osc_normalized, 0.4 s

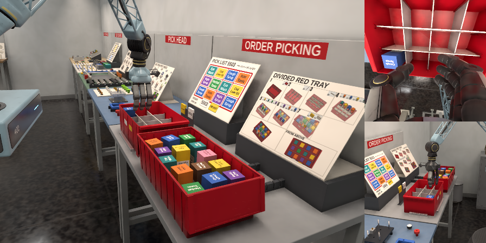R 532 513 188, -2 7 -100, 16 -98 -7, 57, tips 0 -41 176, 30 38 178, 0 39 178, -30 39 178. Base. Camera 380 -726 508, 27 91 -31, 96 -28 2

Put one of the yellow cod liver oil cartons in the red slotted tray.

[0.146, -0.629, 0.004, -0.038, -0.002, -0.048, 0.26, 0.000, 0.000, 0.000, 0.000, 0.000, 0.000, 0.000, 0.000, 0.000, 0.000, 0.000, 0.000, 0.000, 0.000, 0.000]
